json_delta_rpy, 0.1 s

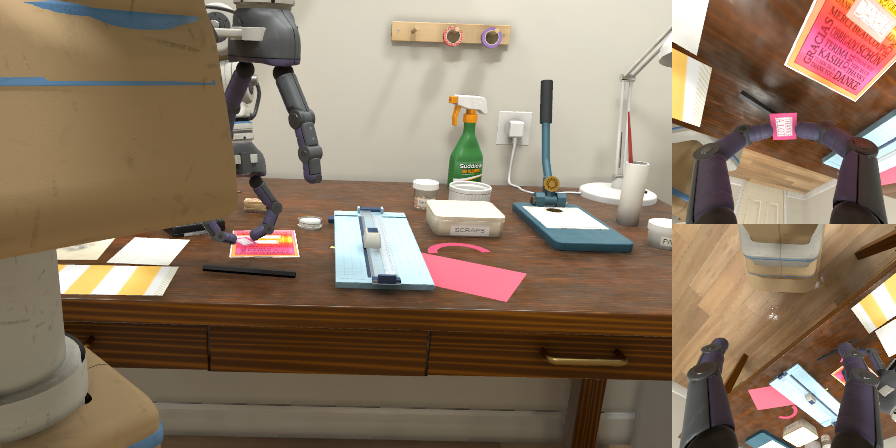R 283 20 215, 0 0 -100, 0 100 0, 126, tips 0 -74 146, 0 74 147. L 410 220 41, -4 -21 -98, 98 -18 0, 22, tips 0 20 130, 0 -19 131. Camera -125 -477 336, 69 66 -29, 70 -72 3

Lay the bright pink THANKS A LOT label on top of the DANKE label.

{"left": {"position": {"x": 9.4, "y": 6.4, "z": 0.0}, "rotation": {"roll": 0.0, "pitch": 0.0, "yaw": 6.0}, "grip": 0.06, "index": {"index_x": 0.0, "index_y": 1.0, "index_z": 0.0}}}
